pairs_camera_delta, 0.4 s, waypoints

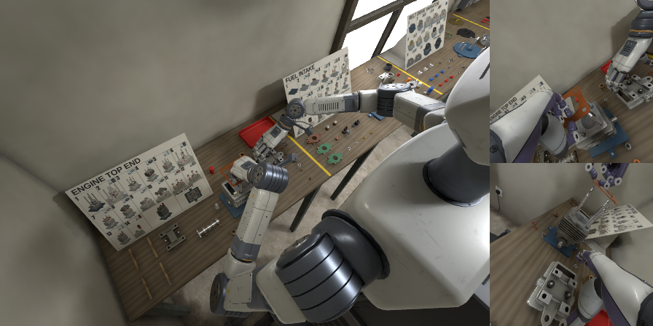R 120 -42 1044, 0 54 84, -81 49 -31, 96, tips 14 -28 114, 21 121 115, 4 122 115, -13 123 112, -28 118 91. L 8 49 823, -4 48 88, 59 72 -37, 1, tips 18 -36 105, 18 -60 108, 6 -44 68, -10 -42 60, -22 -40 54. Base. Camera 950, 0 -54 -84

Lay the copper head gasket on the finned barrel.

R: position x=+0 y=+0 z=+0 thumb thumb_x=+0 thumb_y=+0 thumb_z=+0 index index_x=+0 index_y=+0 index_z=-1 middle middle_x=+0 middle_y=+0 middle_z=+0 ring ring_x=+0 ring_y=+0 ring_z=+0 little little_x=-1 little_y=+0 little_z=+0 | L: position x=-1 y=+4 z=+5 rotation rx=+0.7 ry=+2.1 rz=-0.3 grip=-1 thumb thumb_x=+0 thumb_y=-1 thumb_z=+0 index index_x=+0 index_y=+2 index_z=-1 middle middle_x=+0 middle_y=+0 middle_z=-1 little little_x=+0 little_y=+0 little_z=+0 | base forward=+0 left=+0 turn_left=+0.0
